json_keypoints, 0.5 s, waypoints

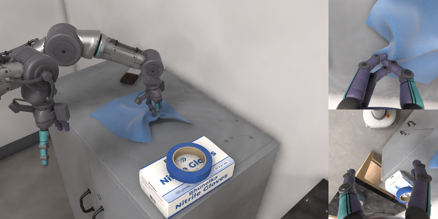R 275 28 218, 0 0 -100, 0 100 0, 83, tips 0 -50 96, 8 49 97, -8 49 97. L 434 334 65, 4 5 -100, -75 66 0, 0, tips 0 3 95, 8 1 97, -8 16 89. Camera 533 -398 662, -8 78 -62, 99 10 1
{"right": {"points": [274.4, 27.7, 338.3, 274.6, -23.9, 218.3, 274.5, 79.3, 218.3], "thumb": [0.0, -49.8, 96.1], "index": [7.6, 49.0, 96.9], "middle": [-7.6, 49.0, 96.9]}, "left": {"points": [428.7, 328.2, 185.0, 426.5, 341.0, 65.2, 441.5, 327.8, 65.2], "thumb": [0.0, 2.7, 94.6], "index": [7.6, 1.2, 96.6], "middle": [-7.6, 15.9, 88.8]}}

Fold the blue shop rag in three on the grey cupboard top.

{"right": {"points": [274.2, 27.6, 338.3, 274.5, -24.0, 218.3, 274.4, 79.2, 218.3]}, "left": {"points": [446.7, 308.8, 166.5, 444.4, 321.6, 46.8, 459.5, 308.4, 46.8], "thumb": [0.0, -18.5, 77.1], "index": [7.6, 23.7, 80.4], "middle": [-7.6, 21.5, 83.5]}}
